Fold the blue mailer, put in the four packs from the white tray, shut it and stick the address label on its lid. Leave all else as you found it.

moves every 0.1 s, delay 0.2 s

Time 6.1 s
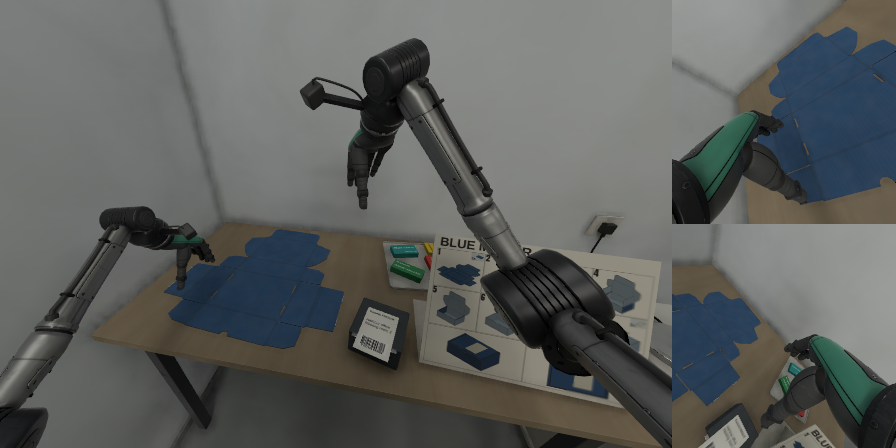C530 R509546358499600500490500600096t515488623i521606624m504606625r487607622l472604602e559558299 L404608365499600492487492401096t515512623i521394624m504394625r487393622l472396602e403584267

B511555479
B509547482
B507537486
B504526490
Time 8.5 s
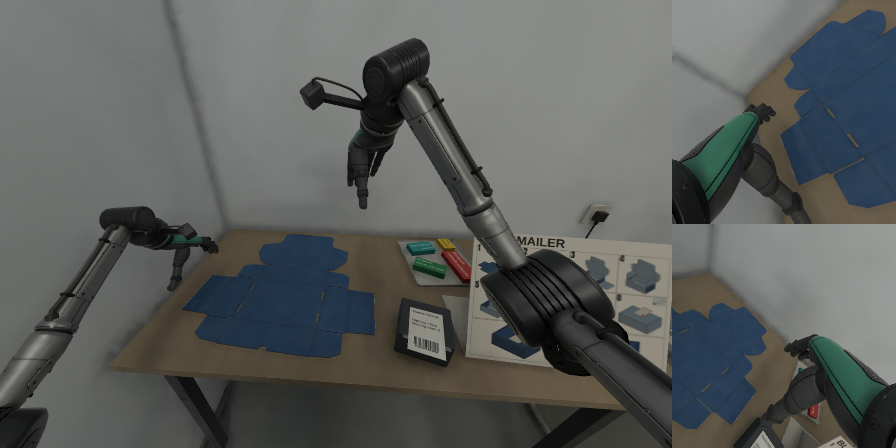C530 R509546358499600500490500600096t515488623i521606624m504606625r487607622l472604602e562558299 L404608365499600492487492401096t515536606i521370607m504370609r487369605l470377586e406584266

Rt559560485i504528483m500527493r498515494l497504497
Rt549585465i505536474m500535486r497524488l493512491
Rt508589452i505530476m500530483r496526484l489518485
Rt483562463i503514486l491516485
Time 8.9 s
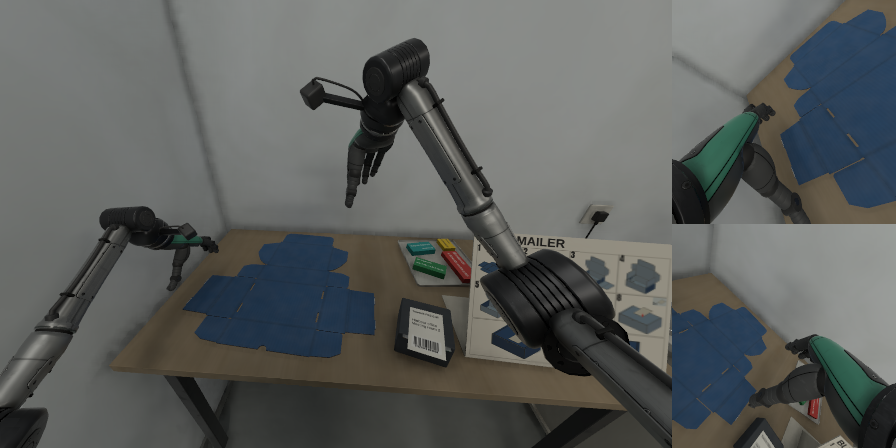C530 R509546358499600500490500600083t565526619i523622616m504625622r487616619l471604602e562558299 L404608365499600492487492401096t515536606i521370607m504370608r487369604l470377586e406584266

Rt477531482m501510491r498510492l494510489
Ri500501498r499509491l498503496
R500500500t494503499i500501499m500504496l499502497 L500500500t500499501i500501501m500501501r500501501l501500500
R500516503m500503497 L500509507t500498502r500503503
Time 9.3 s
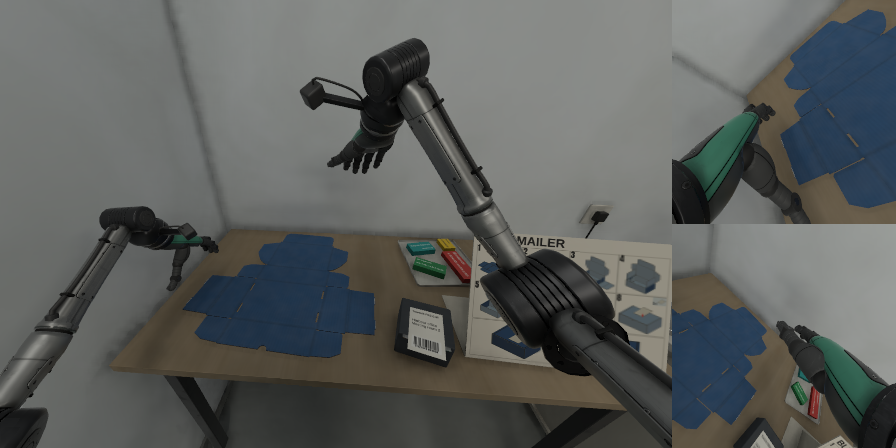C530 R509546358499600500490500600030t560601575i527643598m504649606r483639604l461622587e562558299 L404608365499600492487492401096t515536606i521370607m504370608r487369604l470377586e406584266

R499539508 L501521518t500500501l501502502
R499556511500501500500 L501532525500501500500t500496504i500505504m500505504r500505504
R499560511t500501500 L500535525t500496504m500505504
R500559508499503499500 L499534521501501500500t500497503i500501501m500501501
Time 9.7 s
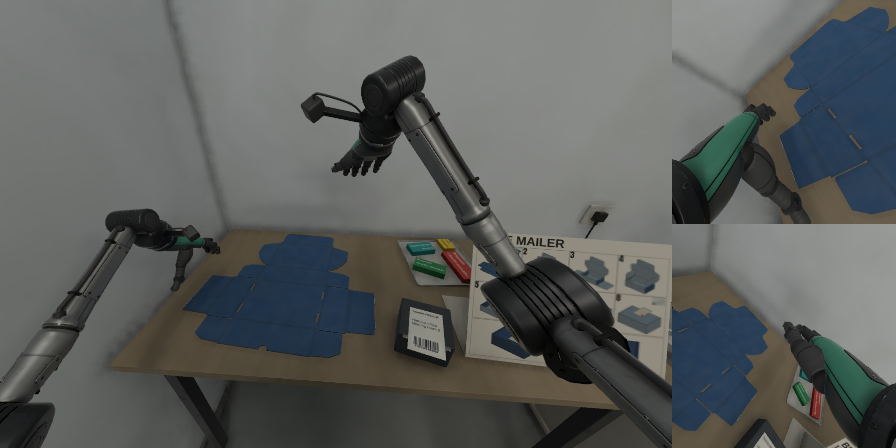C530 R509556360500600500490500600030t555603575i527644597m504653602r483645597l460623585e564566297 L405614369500600491487491401096t515535608i521371608m504371609r487372607l471379588e410582270

R501559506498505497500 L499531516t500489507i500505503m500503501
R503558501496508495500 L499522510t500499501i500501501m500501501
R505558497493511494500 L499511504t500495502i500503502m500503501
R506557494493511494500e500516491 L500502501t500506496i500498499m500499500
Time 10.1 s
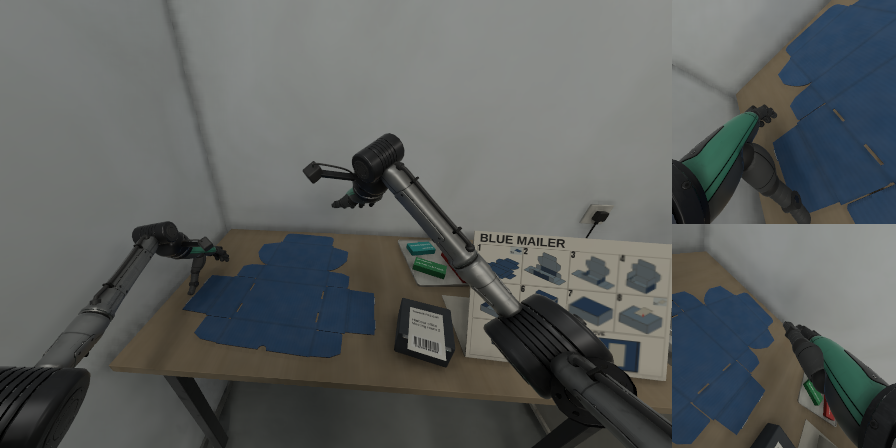C530 R509580363502600498495502600030t555604575i527644597m504653602r483645597l460623585e565576292 L404627377500600491486492401096t515528614i521376612m504375612r487375609l471381591e415577276

R506557495494508495500 L500500499500500501500t500503498i500499500m500499500
R508558496496506496500
R508559497497504498500
R508558496497504499500 L500500500
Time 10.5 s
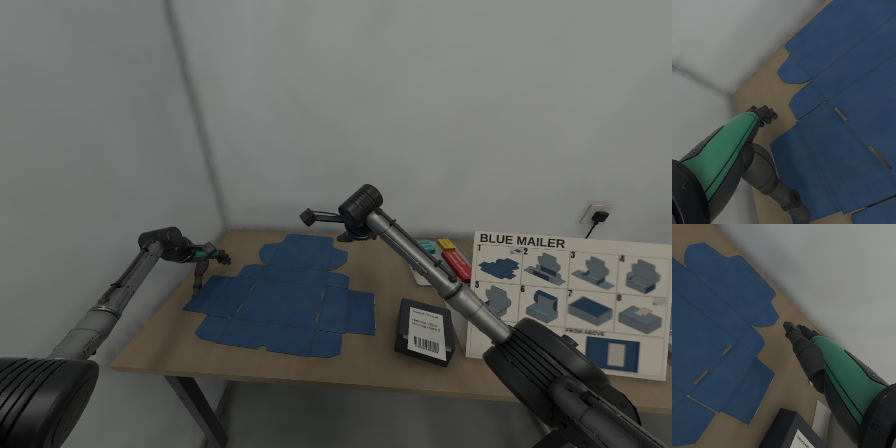C530 R512603361509599488509511599030t555604575i527644597m504653602r483645597l460623585e566583288 L404628378499600492486492401096t515530612i521376612m504375613r487375609l471381591e416577276

R508556495497503500500
R506540495498502500500
R503519497
hold
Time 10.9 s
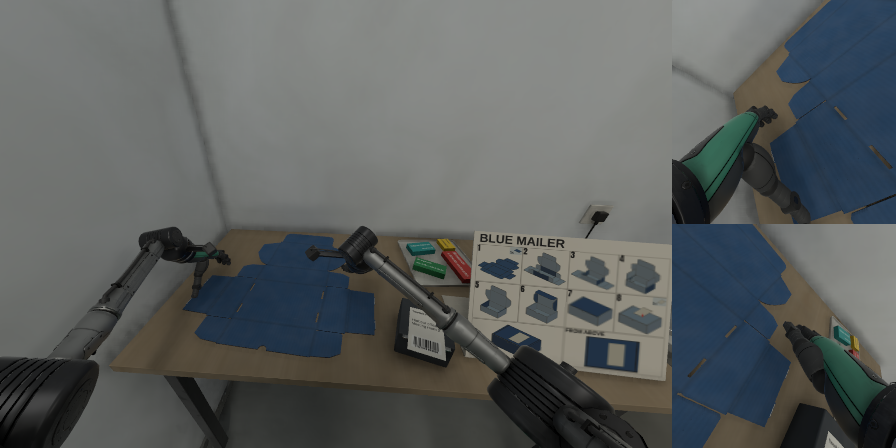C530 R515626359509598483514516598030t555604575i527644597m504653602r483645597l460623585e567591283 L404628378499600492486492401096t515531612i521376612m504375613r487375609l471381591e415577276

hold
hold
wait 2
R500498500 L500500501
hold
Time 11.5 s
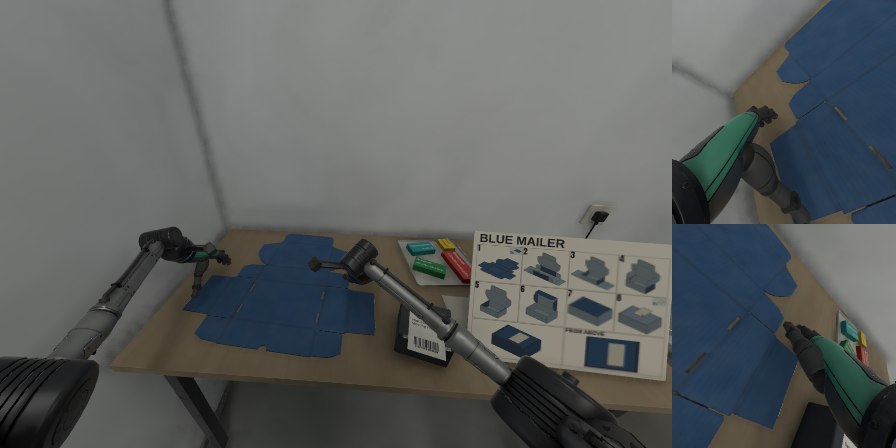C530 R516629358509598483515516598030t555604575i527644597m504653602r483645597l460623585e567591282 L404628378499600492486492401096t515531612i521376612m504375613r487375609l471381590e415577276

hold
hold
R499515500 L501513499
R498528499 L501526499
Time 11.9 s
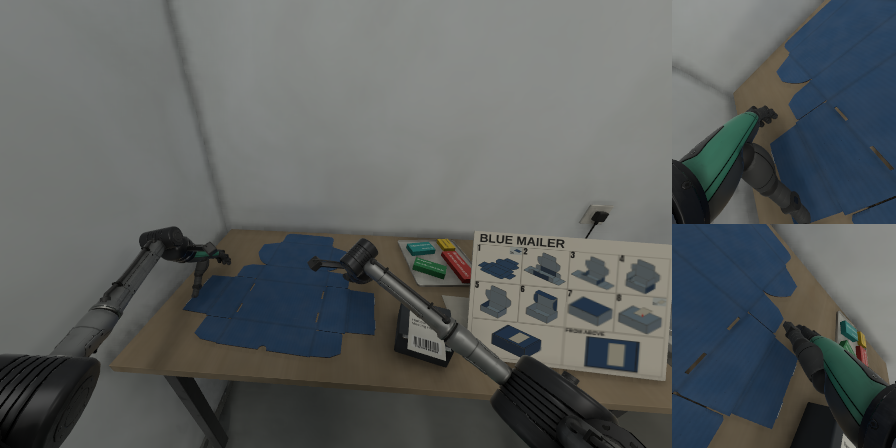C530 R516628358509598483515516598030t555604575i527644597m504653602r483645597l460623585e567591282 L404628378499600492486492401096t515531612i521376612m504375613r487375609l471381590e416577276

R497530497e499506495 L503529497
R496519496 L503518496
R494509490 L505509488
R492504483 L505506478m501501501
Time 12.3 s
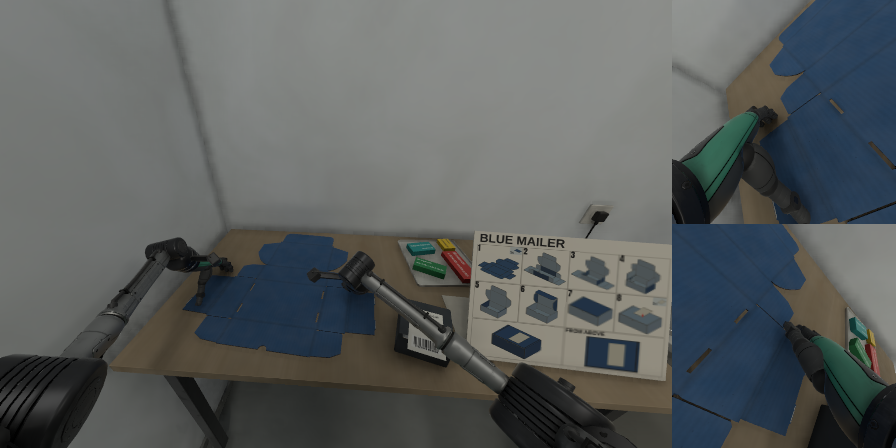C530 R515638358509598483515516598030t555604575i527644597m504654602r483645597l460623585e566593281 L405637377499600492486492401096t515531612i521376612m503374612r487375609l471381590e417578276

R493502477 L504505470499499500500m501504502
R496501474499499500500m501498503 L500504466m501506503
R499500473499498500500m501497504 L498504464498498499500m501507503
R500500473499498500500 L497504464m501508504
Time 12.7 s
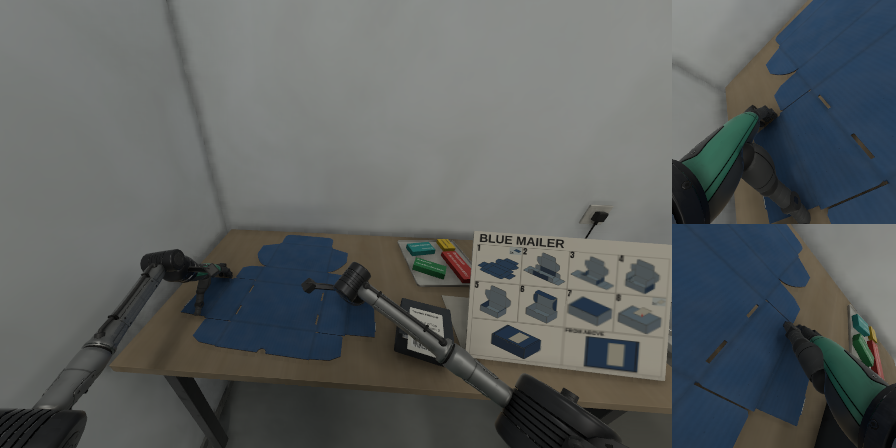C530 R512639350509598484514515598031t555604575i527644596m504656599r483645597l460623585e568596277 L406638368499600494487494401096t515531612i521375612m504371611r487375609l471380590e412591264

R501501473499498500500m500496504 L498504463497498500500i500502500
R501501473499498500500 L499504463m500508504
R501502473498498500500 L498504463496498500500m500509504
R500502473498498500500i500499500m500497503 L497504463i500500501m500509505
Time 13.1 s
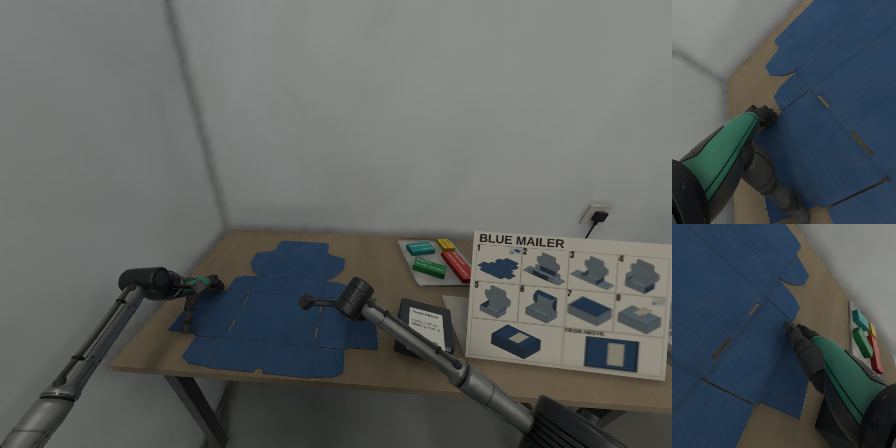C530 R512639340510598485511514598030t555604575i527644596m504654601r483645597l460623585e573599272 L406638354499600495489495401096t515531612i521376611m505372611r487375609l471380590e407598250

R500501473498498500500i500500499e511503491 L498504464497498499500m500509505
R500501473498498500500i500499500m500497504e511502492 L499503464
R500501474498498499500i500499501m500496505 L499503465496498500500i500502501m499509504
R499501476i500500501m500496505 L499503468496498500500m499509504
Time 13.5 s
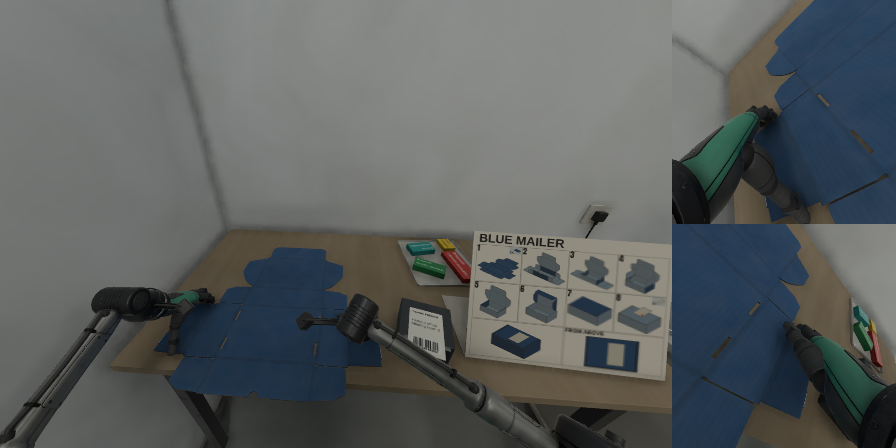C530 R512639329510598485509514599030t555604575i527644596m504654601r483645597l460623585e578600268 L405637341500600495492495400096t515531612i521375612m505374613r487375609l471380590e402601237

R499502479499499500500i500500501 L499504473
R499502484498499500500i500499501 L499504479
R501498492498499500500i500499501m501496505 L498500489m500508503
R503493500 L497496498i500499500
